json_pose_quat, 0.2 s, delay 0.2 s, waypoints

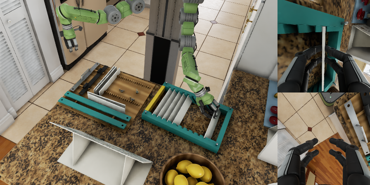R 433 -447 135, 0 0 -100, 53 85 0, 29, tips 18 -23 147, 18 23 147, -18 23 147, -18 -22 146. L 468 525 42, 4 67 -74, 5 74 67, 1, tips 18 8 146, 18 -10 146, -18 -9 147, -18 8 146. Base. Camera 1399 477 1053, -63 -28 -72, -44 90 3
{"right": {"position": [0.433, -0.447, 0.135], "rotation": [0.001, 0.275, 0.961, 0.000], "gripper": 0.029, "thumb": [0.018, -0.023, 0.147], "index": [0.018, 0.023, 0.147], "middle": [-0.018, 0.023, 0.147], "ring": [-0.018, -0.022, 0.146]}, "left": {"position": [0.468, 0.525, 0.042], "rotation": [0.012, 0.032, 0.932, 0.361], "gripper": 0.001, "thumb": [0.018, 0.008, 0.146], "index": [0.018, -0.010, 0.146], "middle": [-0.018, -0.009, 0.147], "ring": [-0.018, 0.008, 0.146]}, "base": [0.000, 0.000, 0.000]}

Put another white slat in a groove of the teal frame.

{"right": {"position": [0.433, -0.447, 0.136], "rotation": [0.003, 0.272, 0.962, 0.000], "thumb": [0.018, -0.023, 0.146], "index": [0.018, 0.022, 0.146], "middle": [-0.018, 0.022, 0.146], "ring": [-0.018, -0.023, 0.146]}, "left": {"position": [0.468, 0.530, 0.039], "rotation": [0.013, 0.032, 0.932, 0.361], "gripper": 0.005, "thumb": [0.018, 0.010, 0.147], "index": [0.018, -0.012, 0.147], "middle": [-0.018, -0.012, 0.147], "ring": [-0.018, 0.010, 0.146]}}
